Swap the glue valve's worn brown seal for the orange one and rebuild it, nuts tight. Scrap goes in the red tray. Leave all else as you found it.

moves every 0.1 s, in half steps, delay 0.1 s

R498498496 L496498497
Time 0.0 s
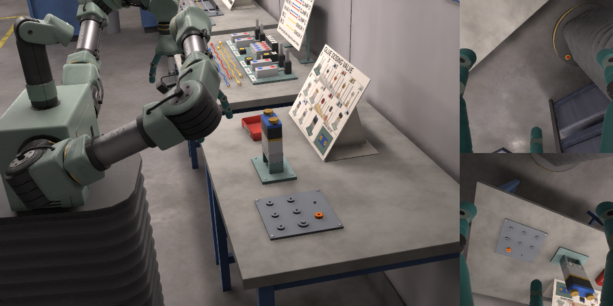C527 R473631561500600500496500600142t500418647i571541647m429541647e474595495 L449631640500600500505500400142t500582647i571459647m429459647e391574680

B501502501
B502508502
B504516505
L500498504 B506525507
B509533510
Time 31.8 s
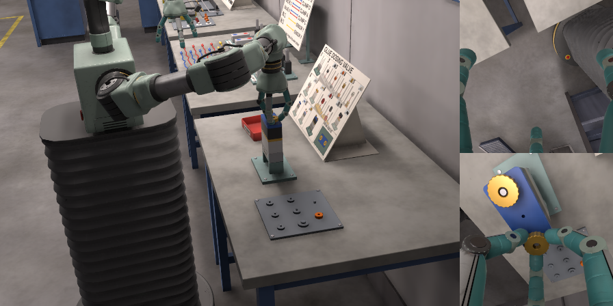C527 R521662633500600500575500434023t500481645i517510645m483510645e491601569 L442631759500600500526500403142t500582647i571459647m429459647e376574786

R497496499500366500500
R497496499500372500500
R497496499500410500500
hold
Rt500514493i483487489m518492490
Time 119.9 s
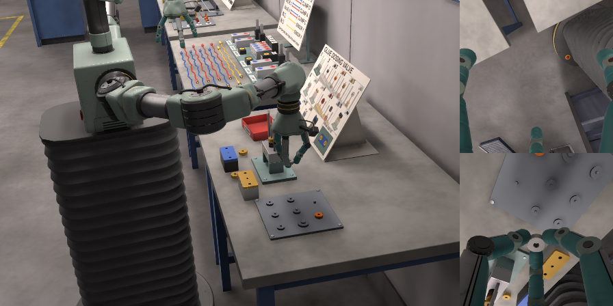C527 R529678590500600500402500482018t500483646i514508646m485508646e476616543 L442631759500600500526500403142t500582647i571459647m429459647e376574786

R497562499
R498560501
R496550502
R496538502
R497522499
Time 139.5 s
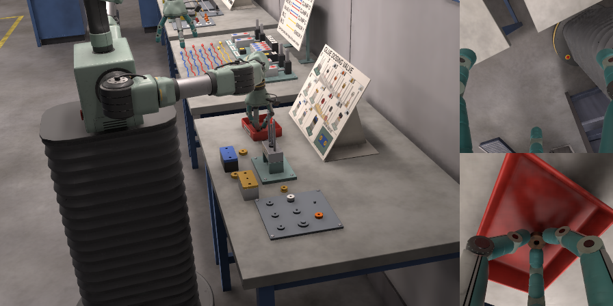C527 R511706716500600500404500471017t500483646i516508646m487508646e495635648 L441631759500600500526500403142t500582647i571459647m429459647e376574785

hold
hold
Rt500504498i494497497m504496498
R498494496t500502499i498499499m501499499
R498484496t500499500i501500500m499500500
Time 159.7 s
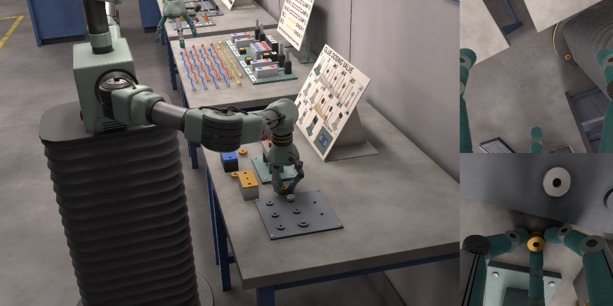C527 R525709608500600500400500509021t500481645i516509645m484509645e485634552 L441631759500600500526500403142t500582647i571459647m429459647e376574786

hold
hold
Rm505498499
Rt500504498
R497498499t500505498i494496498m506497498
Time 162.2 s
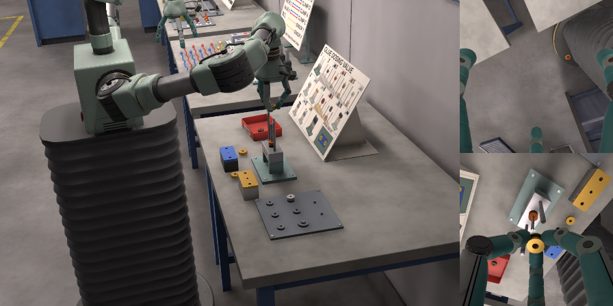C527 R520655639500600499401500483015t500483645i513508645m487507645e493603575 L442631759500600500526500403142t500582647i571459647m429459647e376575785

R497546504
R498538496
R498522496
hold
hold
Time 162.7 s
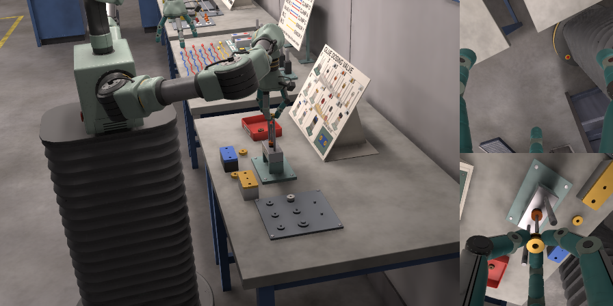C527 R519664642500600500402500482015t500483645i513508645m487507645e496609576 L442631759500600500526500403142t500582647i571459647m429459647e376575785

hold
R496506497
R495514498
R494520497
R496518497
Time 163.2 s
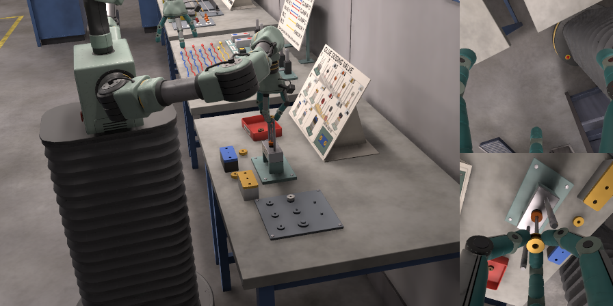C527 R519666642500600500402500482015t500483645i513508645m487507645e496610575 L441631759500600500526500403142t500582647i571459647m429459647e376575785

R496516497
R499512498
hold
R497502499t500507496i493495496m508497496
hold
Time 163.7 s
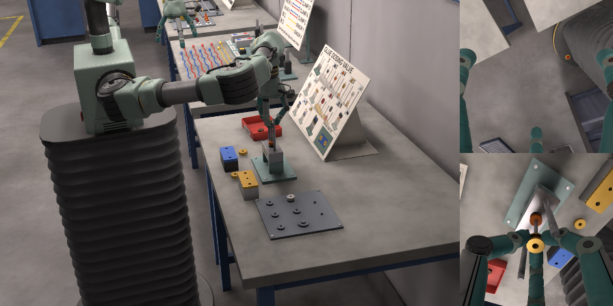C527 R519670642500600500402500482015t500483645i513507645m487507645e496612575 L442631759500600500526500403142t500582647i571459647m429459647e376575785

hold
R497506499
R497514499t500507497i491495496m506495497
R496532497
R496546497
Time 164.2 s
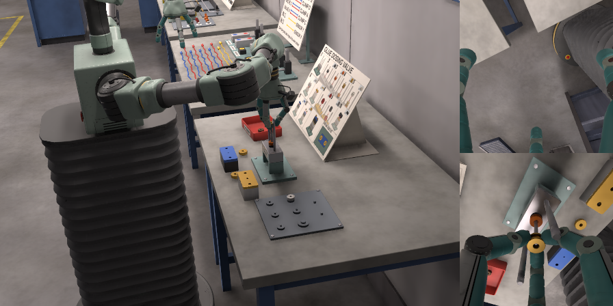C527 R519671642500600500402500482015t500484645i514507645m488508645e496613575 L441631759500600500526500403142t500582647i571459647m429459647e376575785

R497556499
R497556499
R497544499
R497530499
R497514499
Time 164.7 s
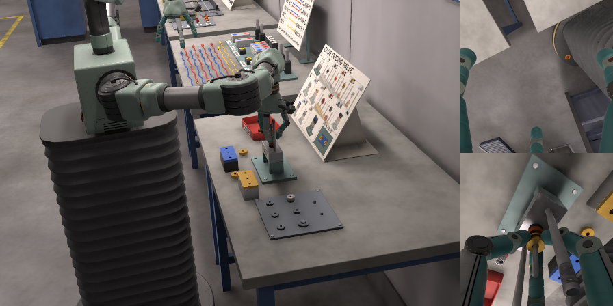C527 R519683642500600500402500482015t500483645i513507645m487507645e497620575 L442631759500600500526500403142t500582647i571459647m429459647e376575785

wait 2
Rt500505498i494497497m506497497
R497496499500498500500t500502499i498499499m502499499
R497488499t500499500i501500500m499500500
R497472499499500498500t500498500i502501500m498501500
R499444498t500497500i503502500m497502500
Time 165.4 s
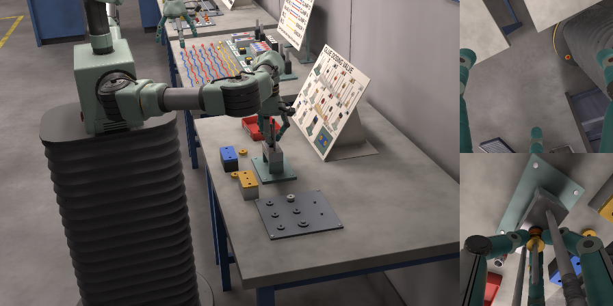C527 R519684642500600500402500482017t500482645i514508645m486508645e497621575 L442631759500600500526500403142t500582647i571459647m429459647e376575785

R499416498t500497500i503502500m497502500
R499394498
R497388499t500498501i503502501m496502501
R497402499t500497501i503502501m496502501
R499424494i503502501m496502501
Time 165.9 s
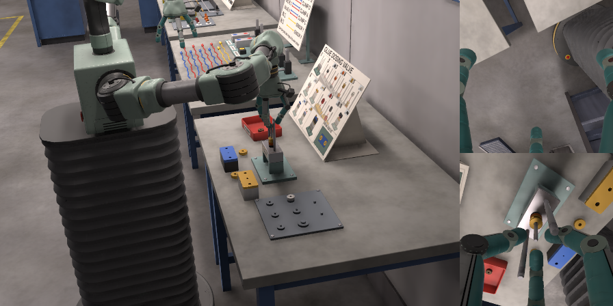C527 R519667642501600500402501482025t500478645i518510646m483510645e496610575 L441631759500600500526500403142t500582647i571459647m429459647e376575785

R503450473
R510464447t500499500
R514476413i501501500
R519482389
R522490374
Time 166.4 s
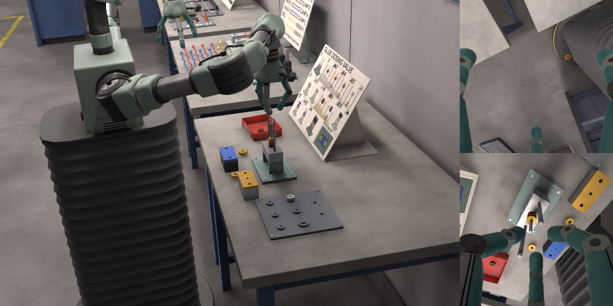C527 R520655635500600500402500482032t500476646i521512646m479512646e492604570 L442631759500600500526500403142t500582647i571459647m429459647e376575785

R523498371
R522508374
R520522382
R517538397
R515556414
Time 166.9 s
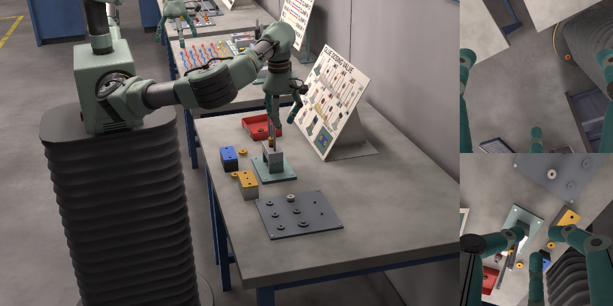C527 R525655608500600500402500482033t500476646i521512646m479512646e481606553 L441631759500600500526500403142t500582647i571459647m429459647e376575785

R511568432
R508574448e488534474
R505576463500500500500
R503576476
R500576484
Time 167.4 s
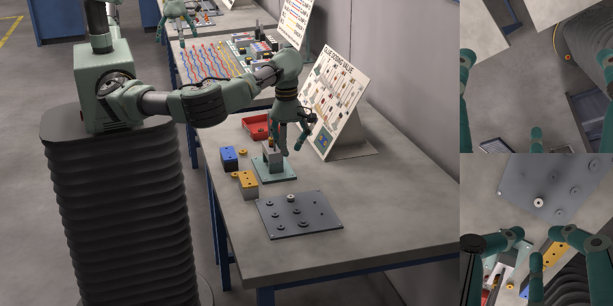C527 R528670593500600500402500482033t500476646i521512646m479512646e476613545 L442631759500600500526500403142t500582647i571459647m429459647e376574786

R500572491
R499566494
R496562497
R497552499
R498540501
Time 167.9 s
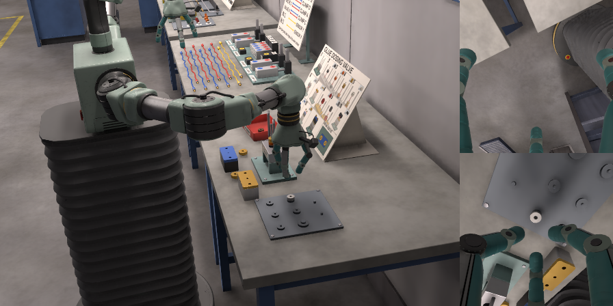C527 R529686590500600500402500482033t500476646i521512646m479512646e476621543 L442631759500600500526500403142t500582647i571459647m429459647e376574786

R498522501
hold
hold
hold
R497506499
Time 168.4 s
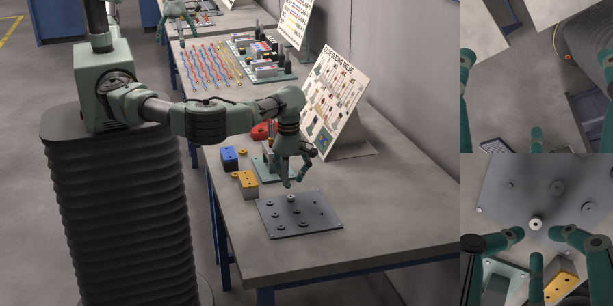C527 R528692590500600500402500482033t500476646i521512646m479512646e477623543 L442631759500600500526500403142t500582647i571459647m429459647e376574786

R498516501
R498536501
R501550502
R500556500
R500548500
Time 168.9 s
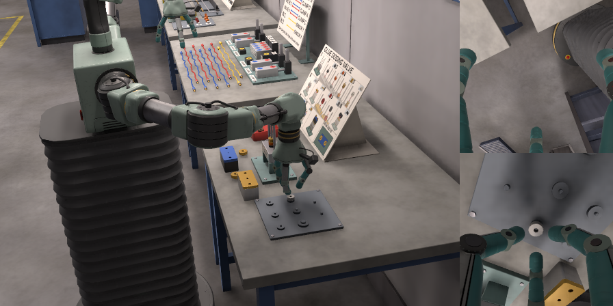C527 R529699591500600500402500482033t500476646i521512646m479512646e477626544 L442631759500600500526500403142t500582647i571459647m429459647e376574786

R497534499
R497522499
R497512499
hold
hold
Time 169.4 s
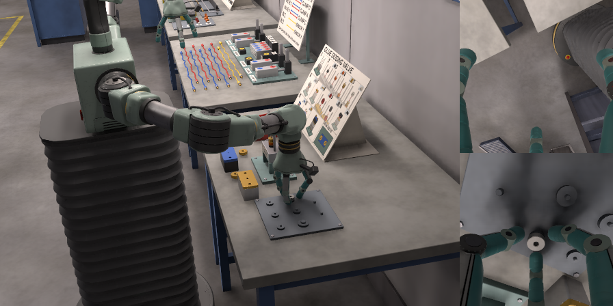C527 R529706591500600500402500482033t500476646i521512646m479512646e478629544 L442631759500600500526500403142t500582647i571459647m429459647e376574786

hold
Rt500503500i497498500m503499500
Rt500507500i494497500m506497500
Rt500503499i496498498m504498499
Rt500502500i498499500m501499500
Rt500504501i497498501m503498501
Rt500503501i498499501
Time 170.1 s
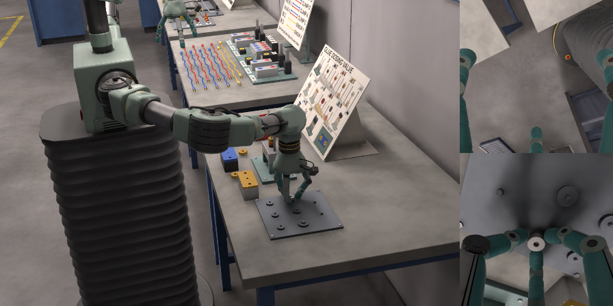C527 R529706591500600500402500482023t500480646i517510646m483510646e478630544 L442631759500600500526500403142t500582647i571459647m429459647e376574786

Rt500504500i496498500m504498500
Rt500502499i496498498m503498498
Rt500505497i493496496m507496496
Rt500507497i490494495m509495495
R498496501t500507497i491495496
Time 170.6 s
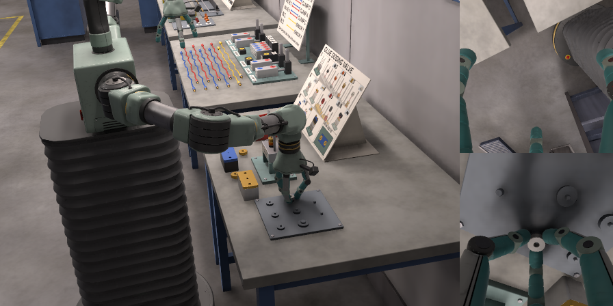C527 R529706591500600500402500482017t500484646i514508646m485508646e478630544 L442631759500600500526500403142t500582647i571459647m429459647e376574786

R498486501i492495496
R498472501
R497454499
R497436499
R497412499
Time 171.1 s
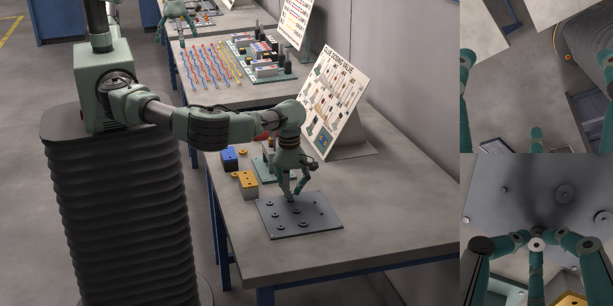C527 R529701591500600500402500482017t500484646i514508646m485508646e478628544 L442631759500600500526500403142t500582647i571459647m429459647e376574786

R498392501
R498376505e498442505
R497370511
R494370522
R491374537
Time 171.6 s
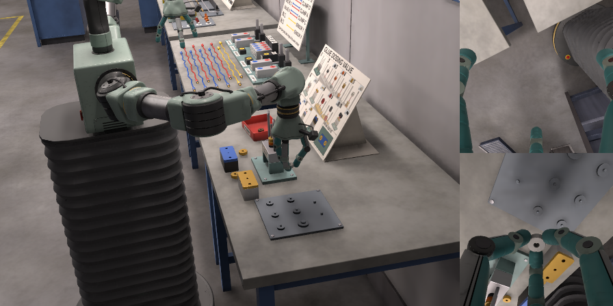C527 R529677592501600500402501482017t500484646i514508646m485508646e476618543 L442631759500600500526500403142t500582647i571459647m429459647e376574786

R486386558
R482402580
R478426601
R475450616
R474474624
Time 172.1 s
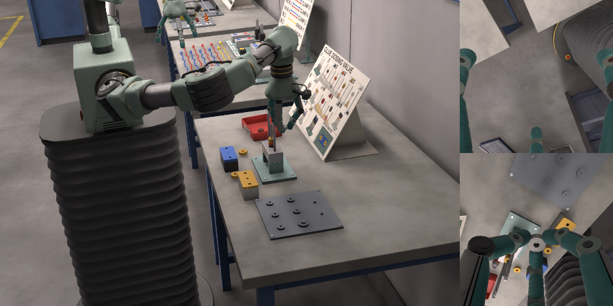C527 R526655607500600500402500482017t500484646i514508646m485508646e480606551 L442631759500600500526500403142t500582647i571459647m429459647e376574786

R473490626
R473502626
R475508621
R479516598
R483522573
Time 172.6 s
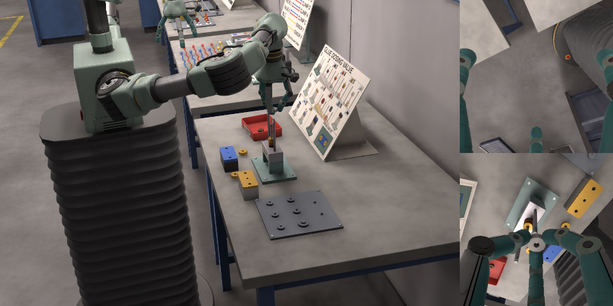C527 R521654634500600499402500482017t500484646i514508646m485508646e491603569 L442631759500600500526500403142t500582647i571459647m429459647e376574786

R490534540
R493544517
R496546502
R498538496
R498522496
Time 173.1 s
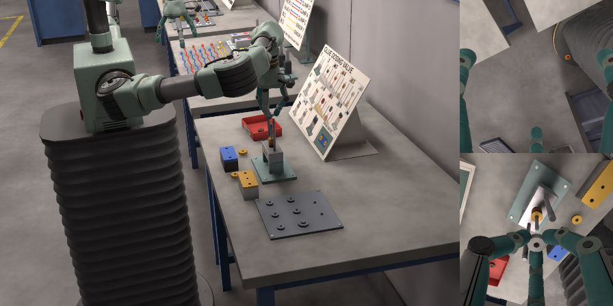C527 R519663642500600500402500482017t500484646i514508646m485508646e495607576 L441631759500600500526500403142t500582647i571459647m429459647e376574786

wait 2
R499498498
hold
R499500498
R498506496
R498512496i493494496
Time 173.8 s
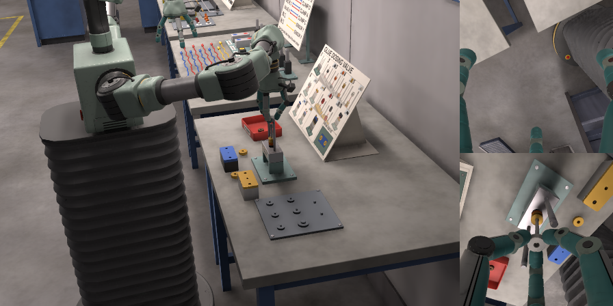C527 R519665642500600500402500482017t500484646i514508646m485508646e496609575 L441631759500600500526500403142t500582647i571459647m429459647e376574786

R497516495
R498516496
R498514496
R499510498t500505498i494495497m506496497
R499506498t500504498i495496498m505497498
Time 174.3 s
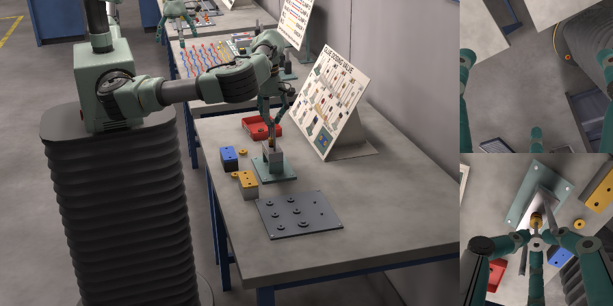C527 R519669641500600500402500482017t500484646i515508646m486508646e496611575 L441631759500600500526500403142t500582647i571459647m429459647e376574786

hold
hold
hold
hold
hold
R498498496
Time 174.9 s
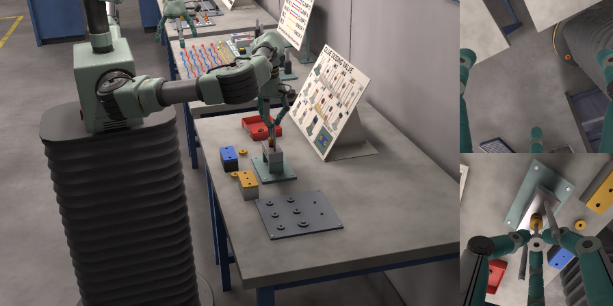C527 R519670641500600500402500482017t500484646i515508647m485508646e496612575 L441631759500600500526500403142t500582647i571459647m429459647e376574786

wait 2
R498504496
R498512496
R498526496
R498536496t500505498i494497497m506497497
R498542496t500506497i494496496m507496496
R499542498i493495496m508496496
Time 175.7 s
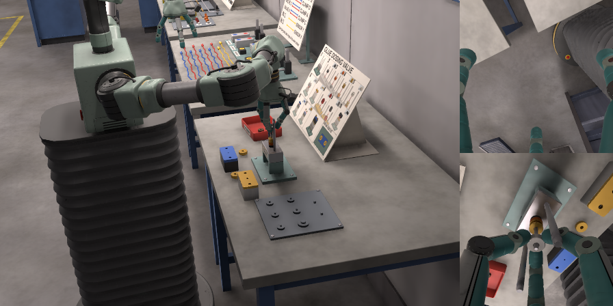C527 R519673641500600500402500482017t500483646i514508646m485508646e497614574 L441631759500600500526500403142t500582647i571459647m429459647e376574786

R499534498t500507497m508495496
R499524498
hold
Rm509496496
R498500496
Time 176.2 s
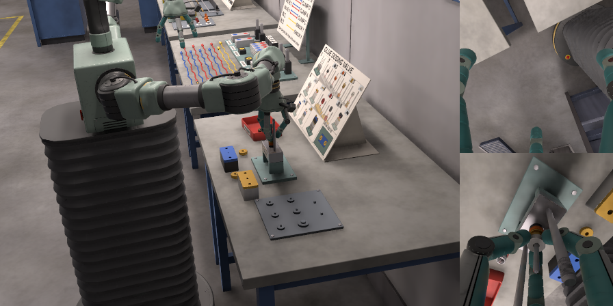C527 R519681641500600500402500482017t500484646i514508646m485508646e497619574 L441631759500600500526500403142t500582647i571459647m429459647e376574786

hold
hold
Rt500505498i495496497m507496497
R498496496t500502499i498499499m502499499
R499486498t500499500i501500500m499500500
R499472498t500498500i502501500m498501500
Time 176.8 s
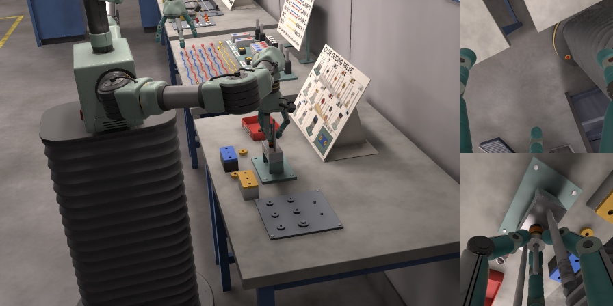C527 R519681641500600500402500482018t500483646i514508646m484508646e497619574 L441631759500600500526500403142t500582647i571459647m429459647e376574786

R499444498t500497500i503501500m498502500
R497420499t500496500i504502500m497502500
R497400499t500488500i511506500m490506500
R496398497t500480500i517510500m484510500
R494414494t500475500i522513500m478513500
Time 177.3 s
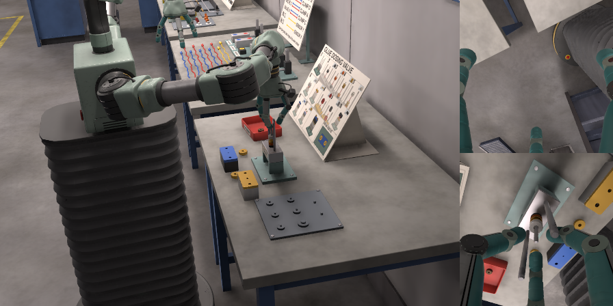C527 R519667641500600500402500482035t500474646i522512646m477512646e496612575 L441631759500600500526500403142t500582647i571459647m429459647e376574786

R491436487t500473500i524514500m476514500
R475458466499500498500i518510500
R459470442501500497500t500490500
R439480417500500496500
R428490402502500495500m499501500
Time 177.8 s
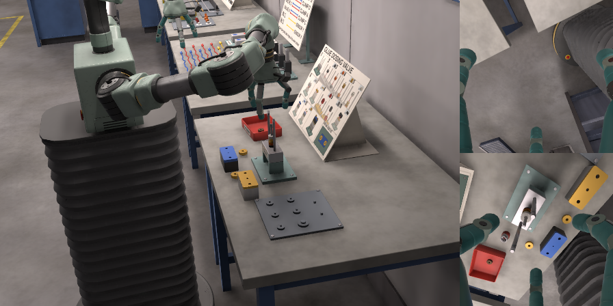C527 R515655635501600500402501482096t500444646i548528646m451528647e492604570 L442631759500600500526500403142t500582647i571459647m429459647e376574786

R424506398502500495500i501501500
R428522402502500495500
R439546417502500495500
R450568434500500496500
R462586452500500496500
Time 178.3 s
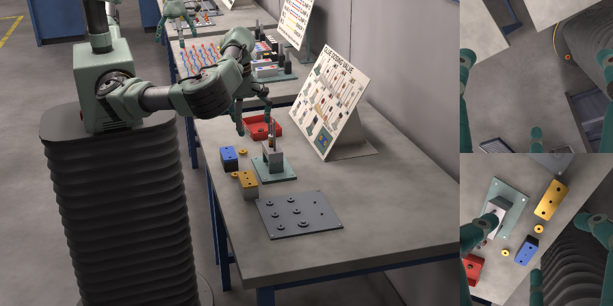C527 R500659615507600502402507482097t500443647i549528646m451528647e479608549 L441631759500600500526500403142t500582647i571459647m429459647e376574786

R473592467500500496500
R481592478500500496500e482540476
R488586486500500496500e491534487
R492568493e497526495
R496548497e501522497
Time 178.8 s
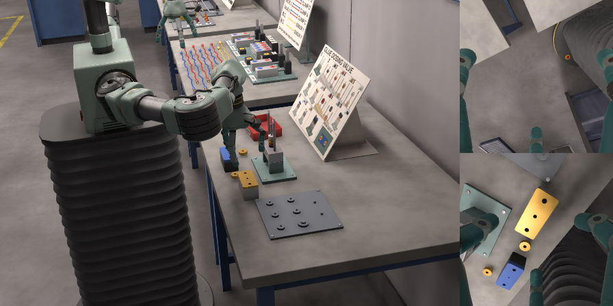C527 R496679609510600501402510482097t500443647i549528646m451528647e473619540 L442631759500600500526500403142t500582647i571459647m429459647e376574786

R497524499502500499500e501518497
Re501508502
hold
hold
hold
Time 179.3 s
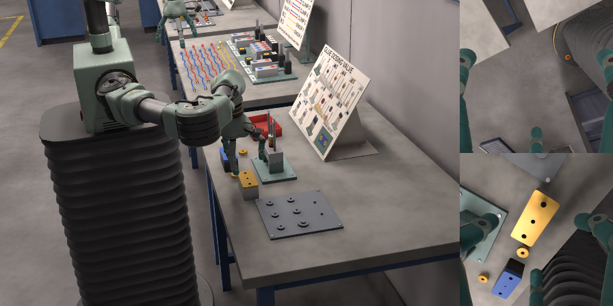C527 R495684609510599502402510482097t500443647i549528646m451528647e472622539 L442631759500600500526500403142t500582647i571459647m429459647e376574786

hold
hold
R500498500
hold
hold
R498498501
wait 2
R497510499
R497526499
